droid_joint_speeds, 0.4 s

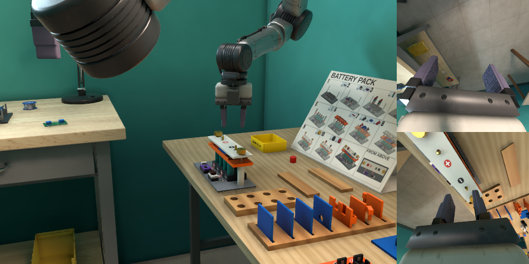R joints 4 53 -62 126 26 -79 -29, 212 -234 171, 1 0 -100, -100 -10 -1, 39. L joints 38 35 -43 117 56 -115 57, 442 193 394, 0 0 -100, 0 100 0, 94. Torso joints 583. Base. Camera 56 836 439, 22 -94 -26, -97 -23 -1

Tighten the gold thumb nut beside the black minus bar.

[0.33, -0.07, -0.50, 0.06, -0.06, -0.06, -1.32, 0.59, 0.00, 0.00, 0.00, 0.00, 0.00, 0.00, 0.00, 0.00, 0.000, 0.000, 0.000, 0.000]
